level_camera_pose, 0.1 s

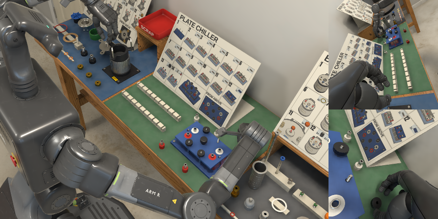R 279 1064 776, 0 100 0, 17 0 99, 37, tips 15 21 124, 24 73 125, 6 73 126, -10 40 66, -22 39 59. L -216 839 1111, 0 100 0, -87 0 49, 14, tips 15 -32 124, 24 -61 126, 6 -61 125, -10 -40 66, -21 -39 59. Base. Camera 1103, 0 75 67, 100 0 0
R570766444500600500517500599037t500500500i500500500m500500500r500500500l500500500 L446710528500600500413500549014t500500500i500500500m500500500r500500500l500500500 B500500500

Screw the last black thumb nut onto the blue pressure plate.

R570769444500600500517500599038 Lm500501500
